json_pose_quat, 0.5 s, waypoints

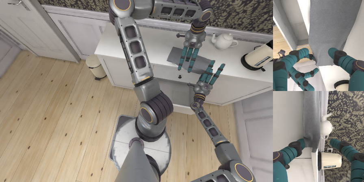R 476 693 869, 23 97 0, 0 0 100, 71, tips 0 -51 232, 37 164 207, 0 48 234, -37 164 207. L 267 752 1003, 21 4 -98, 19 98 8, 60, tips 0 45 232, 37 -163 208, 0 -43 234, -37 -164 206. Camera -38 63 1734, -7 36 -93, 98 19 0
{"right": {"position": [0.476, 0.693, 0.869], "rotation": [0.083, 0.084, 0.702, 0.702], "gripper": 0.071, "thumb": [0.000, -0.051, 0.232], "index": [0.037, 0.164, 0.207], "middle": [0.000, 0.048, 0.234], "ring": [-0.037, 0.164, 0.207]}, "left": {"position": [0.267, 0.752, 1.003], "rotation": [0.104, 0.102, 0.989, 0.031], "gripper": 0.060, "thumb": [0.000, 0.045, 0.232], "index": [0.037, -0.163, 0.208], "middle": [0.000, -0.043, 0.234], "ring": [-0.037, -0.164, 0.206]}}

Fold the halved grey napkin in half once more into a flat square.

{"right": {"position": [0.473, 0.686, 0.869], "rotation": [0.079, 0.079, 0.706, 0.699], "gripper": 0.043, "thumb": [0.000, -0.035, 0.232], "middle": [0.000, 0.033, 0.234], "ring": [-0.037, 0.164, 0.206]}, "left": {"thumb": [0.000, 0.045, 0.231], "index": [0.037, -0.164, 0.207], "ring": [-0.037, -0.165, 0.206]}}
